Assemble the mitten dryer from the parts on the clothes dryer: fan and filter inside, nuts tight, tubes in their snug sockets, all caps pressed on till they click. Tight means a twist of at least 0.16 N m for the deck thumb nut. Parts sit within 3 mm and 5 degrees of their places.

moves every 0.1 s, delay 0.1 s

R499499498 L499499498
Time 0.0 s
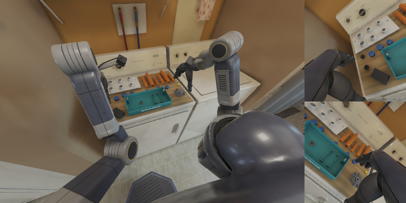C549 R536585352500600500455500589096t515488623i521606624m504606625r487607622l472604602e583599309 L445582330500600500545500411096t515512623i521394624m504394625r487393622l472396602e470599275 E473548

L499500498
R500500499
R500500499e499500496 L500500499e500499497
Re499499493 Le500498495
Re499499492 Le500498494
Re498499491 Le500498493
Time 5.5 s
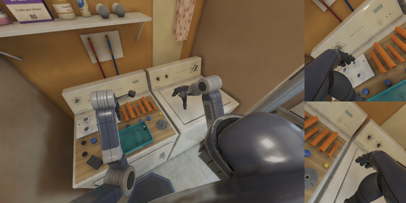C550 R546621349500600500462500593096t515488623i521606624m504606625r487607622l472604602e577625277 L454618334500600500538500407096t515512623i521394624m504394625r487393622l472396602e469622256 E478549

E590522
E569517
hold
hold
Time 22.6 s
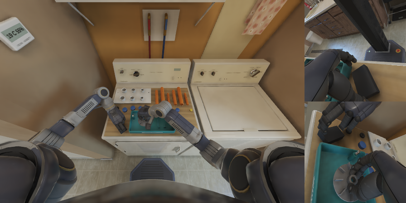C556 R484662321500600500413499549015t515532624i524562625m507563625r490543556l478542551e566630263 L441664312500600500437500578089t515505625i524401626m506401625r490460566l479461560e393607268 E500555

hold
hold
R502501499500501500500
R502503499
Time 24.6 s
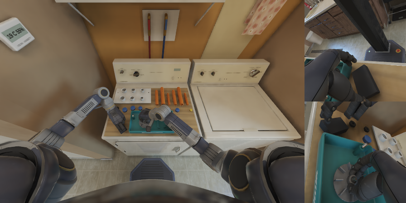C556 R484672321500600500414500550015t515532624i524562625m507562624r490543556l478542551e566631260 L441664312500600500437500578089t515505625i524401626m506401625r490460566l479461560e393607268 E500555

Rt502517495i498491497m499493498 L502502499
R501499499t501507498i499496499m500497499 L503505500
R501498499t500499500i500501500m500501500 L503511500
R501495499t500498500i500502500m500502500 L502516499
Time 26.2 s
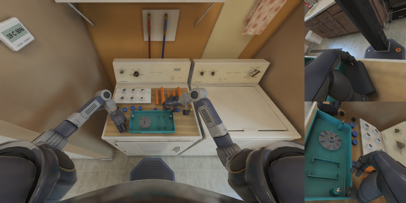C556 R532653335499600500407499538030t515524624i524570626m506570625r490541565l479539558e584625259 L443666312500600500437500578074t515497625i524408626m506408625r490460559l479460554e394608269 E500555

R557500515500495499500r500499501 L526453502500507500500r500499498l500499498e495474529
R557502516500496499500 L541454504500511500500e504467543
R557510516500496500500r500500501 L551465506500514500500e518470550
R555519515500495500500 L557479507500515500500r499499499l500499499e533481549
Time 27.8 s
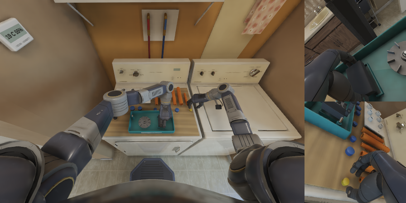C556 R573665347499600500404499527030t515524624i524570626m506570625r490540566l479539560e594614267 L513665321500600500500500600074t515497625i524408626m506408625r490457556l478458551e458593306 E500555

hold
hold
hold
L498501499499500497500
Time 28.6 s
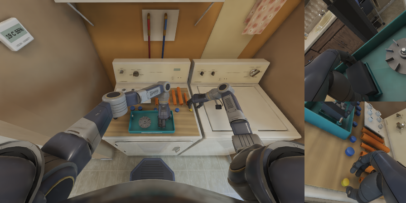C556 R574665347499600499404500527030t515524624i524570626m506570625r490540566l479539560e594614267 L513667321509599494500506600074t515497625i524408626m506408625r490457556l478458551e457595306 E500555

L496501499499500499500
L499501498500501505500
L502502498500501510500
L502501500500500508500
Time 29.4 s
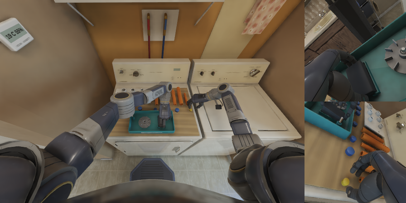C556 R573665347499600500404499527030t515524624i524570626m506570625r490540566l479539560e594614267 L513669322500600493499507600074t515497625i524408626m506407625r490457556l478458551e466593304 E500555

L499504496506500500500
L499503496505500500500
L499502496504500499500
L499501497502500499500
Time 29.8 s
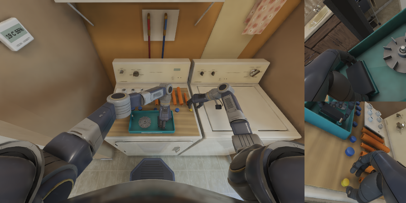C556 R573665347499600499404499527030t515524624i524570626m506570625r490540566l479539560e594614267 L513670321500600500500500600074t515497625i524408626m506408625r490457556l478458551e460595305 E500555

hold
hold
R499502500500499499500 Lt501477499i500512500m500512499
R498505500 L498499499t500492500i500504500m500504500
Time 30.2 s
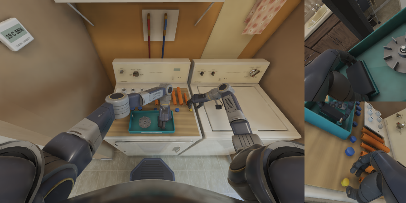C556 R574666347500600499403500526030t515524624i524570626m506570625r490540566l479539560e594614268 L513671321500600500499500600074t515497625i524408626m506408625r490457556l478458551e460595305 E500555

R497511499 L498498499t500501500i500499500m500499500
R498517499501500500500 L498495499t500502500i500498500m500498500
R499518499 L494484499500497500500t500502500i500497500m500497500e487493506
R499514499 L486473500500493500500
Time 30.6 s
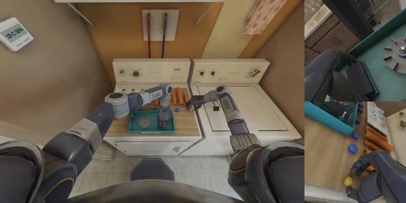C556 R573672347500600500403500526030t515524624i524570626m506570625r490540566l479539560e592615268 L512668321500600501498499600080t515500625i524405625m506405625r490457556l478458551e457594306 E500555

R498508499 L471463502500485500500m500497500r500501501l500500501
Rt500502500i500496500m500497500 L457457503500477500500t500502500i500499500r500503503
R498500499t500511500i500489500m500489500 L447460504500471500500m500499500r500503504l501502505e424498492
Rt500504500i499497500m500499500 L442469504499468500500t500502500i500499500r500501506l500501503e426499482
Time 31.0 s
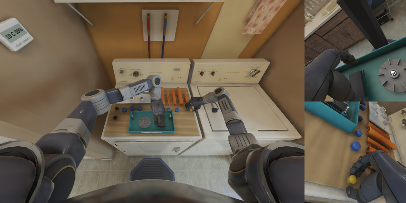C556 R573675347500600500403500526023t515527624i524565626m506566625r490540566l479539560e591616268 L496651323500600502466498594084t515502625i524404625m506403625r490460559l478459553e428592306 E500555

Rt499500500i499497499m500499500 L441481505499467500500r500500504l501503504
Rt500503500i500496499m500495500 L441493505499467500500t500501500r500501503l501502503
Rt500503500i500495500m500495500 L442499505499467500500r500500502l501501503e449511458
Rt500504500m500495500 L442499506500467500500r500500502e455508456
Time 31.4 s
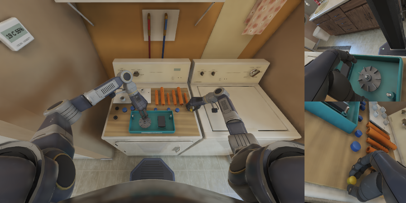C556 R573675347500600500403500526015t515530624i524561625m506561625r490540566l479539560e592616268 L470646326500600500424500566086t515503625i524403625m506403625r490460564l479462558e401596290 E500555

R498494498t501505498i499498499m500498499r500500499 L441499506500467500500r500500502e462507454
R494487497t501514495i499495497m500495497r500500497l500500498 L441500505499467500500r500500502l500500501e470507453
R481474493t502522492i498491496m499491495l501500497 L441500505499467500500e477506455
R467462489i498490496r500500497 L443500505500468500500e482505458
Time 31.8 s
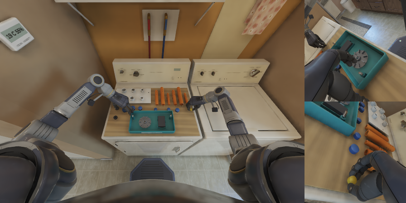C556 R569669346500600500403500526012t515533623i524560625m506559624r490540564l479539558e592616266 L444646329500600500402500520086t515504625i524403625m506403625r490460566l479462559e387600269 E500555

R455462486i498489496r500500497l501501497 L449500504500472501500e487503465
R447469484 L458499504500477501500e492502474
R444481483r500500497l500500498 L474499503500485500500e496501485
R444492483r500500497l500500498 L489500501500493500500
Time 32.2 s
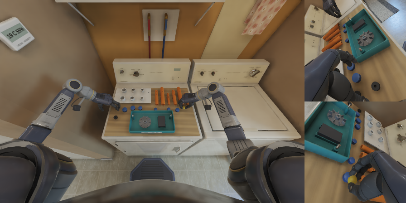C556 R548655340501600500403500526011t515534623i523560625m506559624r491540561l479540555e589620263 L427646331501600500401501485086t515504625i524403625m506403625r490460566l479462559e383601257 E500555

R444499483e486509499 L497500500500498501500
R445500483r499501497l500501498
R445499482
R444499482
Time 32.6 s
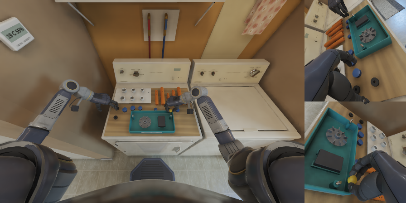C556 R523655333500600500403500526011t515534623i523560625m506559624r490541557l479541552e582624263 L425646331500600499401500483086t515504625i524403625m506403625r490460566l479462559e383601256 E500555

R444500482r500501499l500501499
R444500483
R445505483e484500515
R448512484r500502499
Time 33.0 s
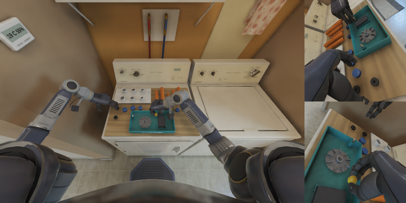C556 R498656325501600500403501526011t515534623i523560625m506559624r490542556l478541551e575626268 L426646331500600500401500483086t515504625i524403625m506403625r490460566l479462559e383601256 E500555

R459516487
R471517490
R486511494
R497504497
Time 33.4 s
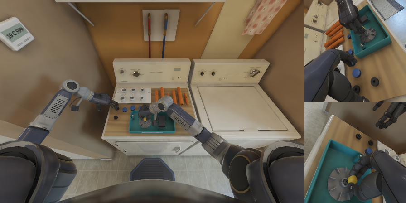C556 R484663321501600500403501526011t515534623i523560625m506559624r490543556l478542551e569627270 L426646331500600500401500483086t515504625i524403625m506403625r490460566l479462559e384601256 E500555

hold
hold
hold
hold
R501499500t501518493m500492497
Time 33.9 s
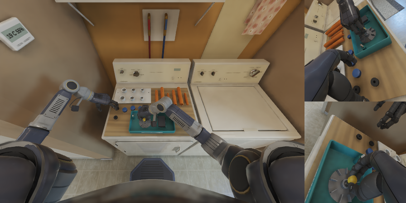C556 R484663321500600500403500526011t515534623i523560625m506559624r490543556l478542551e569627270 L426646331500600500401500483086t515504625i524403625m506403625r490460566l479462559e383601256 E500555

R502499500
hold
hold
hold
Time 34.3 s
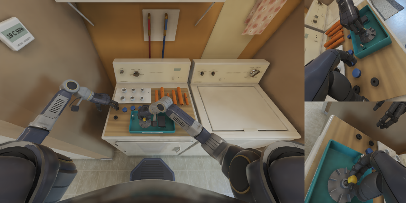C556 R484663321500600500403500526011t514534623i523560625m506560625r490543556l478542551e569627270 L426646331500600500401500483086t515504625i524403625m506403625r490460566l479462559e383601256 E500555

R501501498
R502503498
R502504499
R502504499
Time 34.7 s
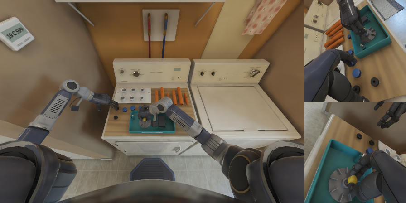C556 R484664321500600500403500526011t514534623i523560625m506560625r490543556l478542551e569627269 L426646331500600500401500483086t515504625i524403625m506403625r490460566l479462559e383601256 E500555

R501505498
R501505499
R501505499
R501505499
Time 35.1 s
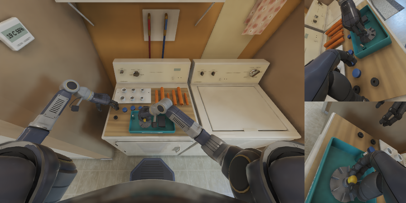C556 R484666321500600500403500526011t514534623i523560625m506560625r490543556l478542551e569628268 L426646331500600500401500483086t515504625i524403625m506403625r490460566l479462559e383601256 E500555

R501505499
R501505499
R501505499
R501505499
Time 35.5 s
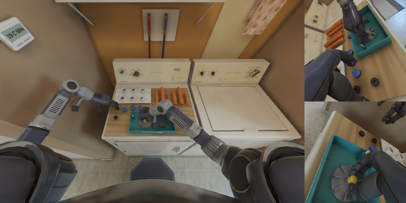C556 R484668321500600500403500526011t514534623i523560624m506559625r490543556l478542551e568628268 L425646331500600500401500483086t515504625i524403625m506403625r490460566l479462559e383601256 E500555

R501505499
Rt503518494i498489496
hold
hold
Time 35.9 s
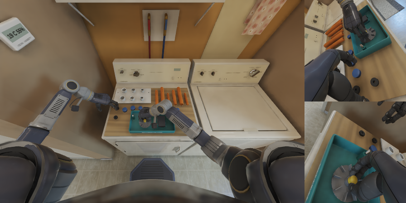C556 R484669322500600500403500526011t514533623i523559624m506559624r490543556l478542551e568628268 L425646331500600500401500483086t515504625i524403625m506403625r490460566l479462559e383601257 E500555

Lt500501500i500498500
Lt500508498i499490496m500495498r500500503l500500501
Lt500519494i498481492m499485495r499494523l501501512
Lt500526487i498474485m498475488r495460547l497483539
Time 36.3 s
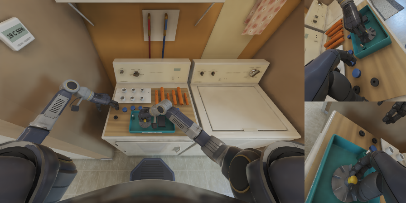C556 R484669322500600500403499526011t514533623i523559624m506558624r490543556l478542551e568628268 L425646331500600500401500483096t515512623i523393622m506396623r491460574l479462563e383601257 E500555

Lt501523485i498482489m498475487r493421537l492441540
Lt498513489i499487490m499485491r495420512l488418512
Lt500506493m500491494r502451491l492437487
Lr504482491l499471480
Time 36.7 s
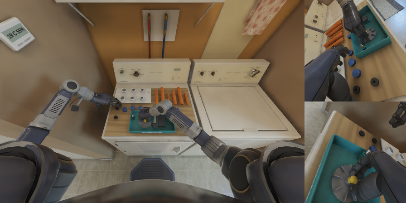C556 R484669322500600500403499526011t514533623i523559624m506558624r490543556l478542551e568628268 L425646331500600500401500483096t514535608i521372608m504372610r484376609l468384594e383601257 E500555

Lm500498498r503494495l502491490
Rt502511497i499494498m500496499 L503499502500497500500t500496504i500504504m500506504r501503504l503500500
R501501498t500501500i500499500m500499500 L506499509500493500500m500506505r500504504
R501499498t500499500i500501500m500501500 L512500519500485500500t500496504i500505504m500505504r500504504
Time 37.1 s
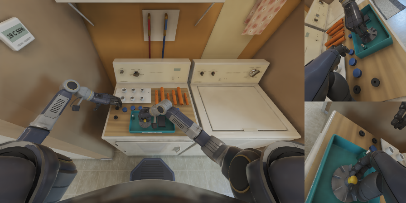C556 R484669322500600501403500526012t514532624i523559624m506559624r490543556l478542551e568628268 L427646333500600499402500478096t515533610i521374610m504374612r487374609l471380589e384601257 E500555

R501498499t500498500i500503500m500502500 L520500531501475500500t500496504i500505504m500503503r500503502
R504492500t500497500i500504500m500504500 L526499539501468500500e508503517
R509481501500501500500t501495500i500506500m500507500r500499502l500499501 L528498543500465501500t500499500i500501501m500501501r500502501e509500523
R520469504500503500500i500506500m500507500r500498504 L528499545501464501500t500495503i500504502m500503501e512498529
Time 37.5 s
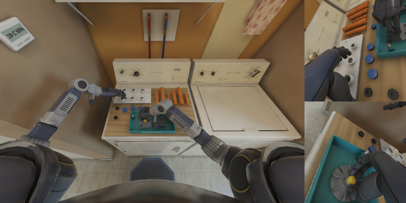C556 R486665322500600500404500526021t514528624i523564624m506564624r490543556l478541551e569628268 L436646349500600498421499438096t515530613i521378614m504377615r487377611l471381590e387602264 E500555

R535458508500504500500i500504501r500496505l501498505 L528500546502463500500t500500499i500501500m500501500
R547458512500505500500r500498506l501499504e521492502 L529505546502463500500t500497502i500503502m500502501
R554467514500507500500m501501501r500500504 L530516546501463500500t500493503i499504502m500502501
R557478515499507500500r500501503l500500502 L528526543501466501500t500491505i499505503m500503501
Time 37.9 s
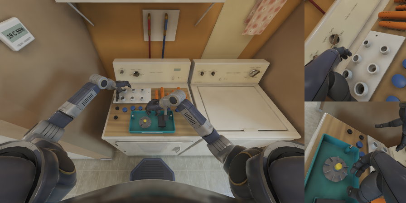C556 R504648327500600501406500534028t514525624i523568625m506569625r490540563l479540556e577626266 L448650370500600498466499406096t515525615i521382616m504380616r487377611l471381590e397603280 E500555

R558490515499507499500r500500502 L524531537502470501500t500503498i500497498m500498499
R558497515500507499500r500500502l500500502 L517527527502477501500
R557500514500507500500r500500502l500500502e515496489 L509516514501487501500
R556500513500507500500 L502506504501495500500i500498499
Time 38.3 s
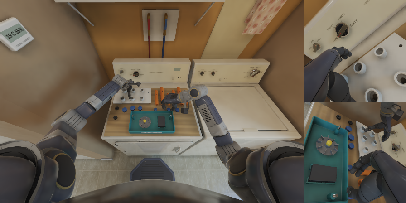C556 R529646334500600500410500544028t514525624i523568625m507569626r490540565l478539558e583625260 L456661382500600499499499400096t515527614i521379614m504378615r487377611l471381590e411605290 E500555

R556499514500507499500 L499501500
R554499514500507499500
R553500514499507499500
R547500513500506500500
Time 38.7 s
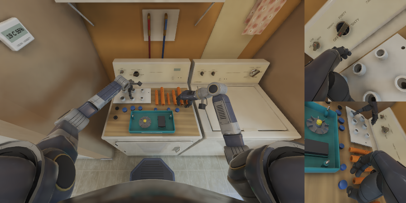C556 R554646340500600500416501554028t514525624i523568625m507569626r490540566l478539559e589622259 L456661383500600500500500400096t515528614i521378614m504378615r487377611l471381590e412605291 E500555

R533499509500504500500e512492502
R518499504500503499500
R507499501
hold
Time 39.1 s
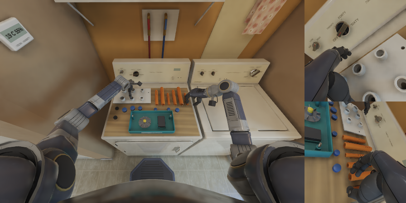C556 R563646343500600500418501557028t514525624i523568625m507569626r490540566l478539559e591620259 L456661383500600500500500400096t515528614i521378614m504378615r487377611l471381590e411605290 E500555

hold
hold
hold
hold
R498500498
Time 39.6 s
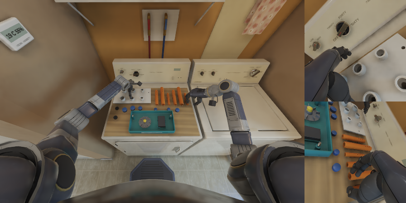C556 R564646343501600500418501558028t514525624i523568625m507569626r490540566l478539559e592620259 L456661383500600500500500400096t515528614i521378614m504378615r487377611l471381590e411605290 E500555

hold
hold
hold
L500502499
L500505498
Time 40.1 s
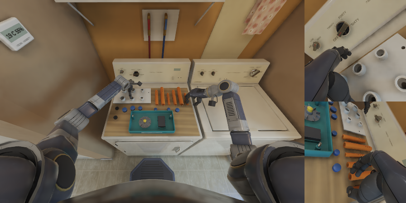C556 R563646343501600500418501558028t514525624i523568625m507569626r490540566l478539559e592620259 L456661383500600500500500400096t515528614i521378614m504378615r487377611l471381590e412605290 E500555

L499512498501499500500e502501500
L499518498
L499518498
L500515498
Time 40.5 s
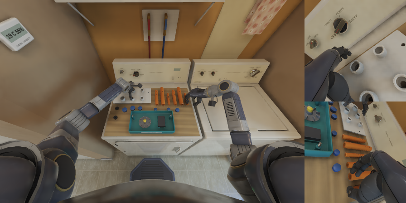C556 R563646343501600500418501558028t514525624i523568625m507569626r490540566l478539559e591620259 L456668382500600500501500400096t515528614i521378614m504378615r487377611l471381590e413607290 E500555

L500509499
L500503499t500497502i500504503m500504503r500503503l501504504
L500500499t500488507i500512508m500511508r500511508l501512510
Li500512508m500512508r500511508
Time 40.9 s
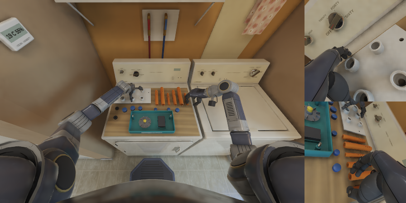C556 R563646343501600500418501558028t514525624i523568625m507569626r490540566l478539559e591620259 L456671382500600500501500400096t515527615i521380616m504380617r487379613l472383593e413608289 E500555

L499500499t501499501i500512507m500512507r500513507l500511508
Li500504501m500501499r500505503l500503502
Lt500490503i499509502m500501498
Lt500476508i499510503m500501499
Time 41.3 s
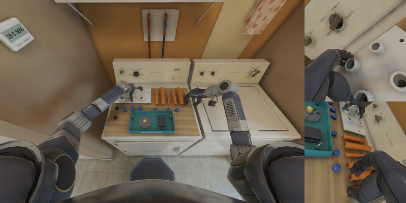C556 R563646343501600500418501558028t514525624i523568625m507569626r490540566l478539559e591620259 L455671383500600501501501400096t515525616i521387620m504388622r487392621l472395602e413608289 E500555

Lt500475508i499512504m500505501
Lt500477506i499518506m500510503r500502501l499499500
Lt499476506i499521507m500513504r500504501l499501501
Lt499476505
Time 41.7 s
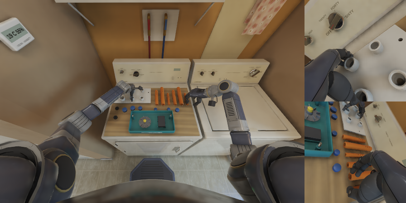C556 R563646343501600500418501558028t514525624i523568625m507569626r490540566l478539559e591620259 L456671383500600500501500400096t515519619i521386619m504387621r487392621l472395602e414608290 E500555

L499501499m501512503
L500496497
L503488493
L511471482
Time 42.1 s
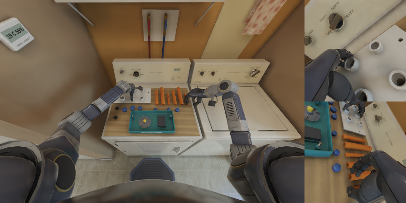C556 R563646343501600500418501558028t514525624i523568625m507569626r490540566l478539559e592620259 L456669381500600500501500400096t515518620i522385620m504386622r487395622l472397603e413608289 E500555

L520458469e488498493
L527456458
L531463452
L532477450t498478504i498523507m501514502
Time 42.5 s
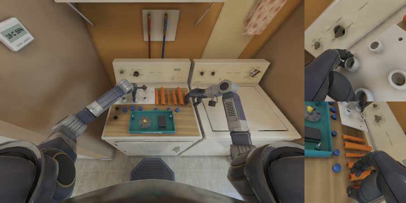C556 R563646343501600500418501558028t514525624i523568625m507569626r490540566l478539559e592620259 L467652365500600501501501400096t516518620i522385619m504386622r487395622l472397603e409610284 E500555

L532490450e505510494
L532497450e508510495
L532499450e512511495
L533499449e516512496
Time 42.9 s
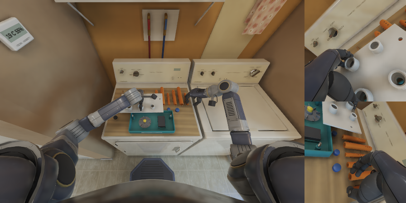C556 R563646343501600500418501557028t514525624i523568625m507569626r490540566l478539559e591620259 L481650343500600501501501400096t515518620i522385619m504386622r487395622l472397603e412615281 E500555

L533500450e518512497
L529504454t497479504i498524507m502514502e518511497
L525508461e516510496
L516508474
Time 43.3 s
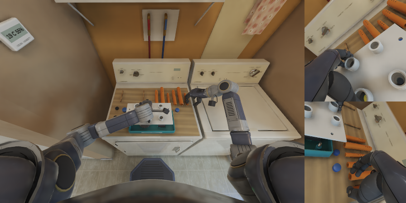C556 R563646343501600500418501558028t514525624i523568625m507569626r490540566l478539559e591620259 L494652324500600501501501400096t515518620i522385619m504386622r487395622l472397603e420620279 E500555

L507505487
L502502495
hold
hold
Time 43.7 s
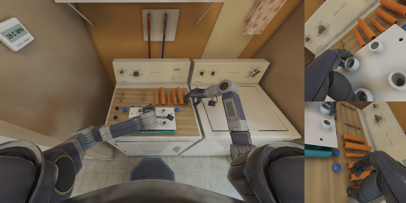C556 R563646343501600500418501558028t514525624i523568625m507569626r490540566l478539559e591620259 L497654321500600501501501400096t515518620i522385619m505386622r487395622l472397603e422621278 E500555

hold
hold
hold
Lt498480504i498525507
hold
R499499499
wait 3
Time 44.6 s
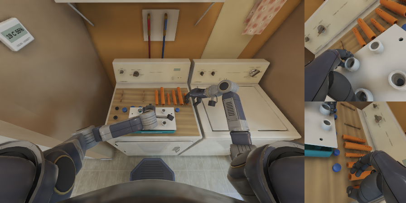C556 R563646343501600500418501558028t514525624i523568625m507569626r490540566l478539559e591620259 L497654321500600500501500400096t515518620i522385620m505386622r487395622l472397603e421621278 E500555

L498498498
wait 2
L499499499
Lt499481504i497525507
hold
L500500499500500501500
L501501499499499502500
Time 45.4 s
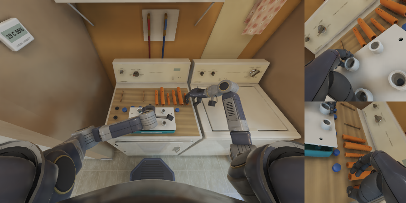C556 R563646343501600500418501558028t514525624i523568625m507569626r490540566l478539559e591620259 L496654321500600500501500400096t515518620i522385620m505386622r487395622l472397603e422621278 E500555

L501502499
L500503499
L500504499
L499504499
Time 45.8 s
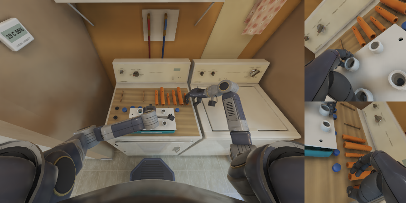C556 R563646343501600500418501558028t514525624i523568625m507569626r490540566l478539559e591620259 L497656321498600499502499400096t515519620i522385620m505386622r487395622l472397603e423622278 E500555

L499504499
L499504499i497526507
L499504499
L499504499
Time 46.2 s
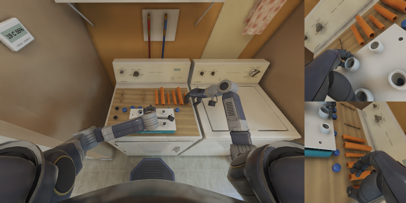C556 R563646343501600500418501558028t514525624i523568625m507569626r490540566l478539559e591620259 L497658321498600499502499400096t515519620i522385620m505386622r487395622l472397603e422622277 E500555

L499504499
L499504498
L499505498
L499505499
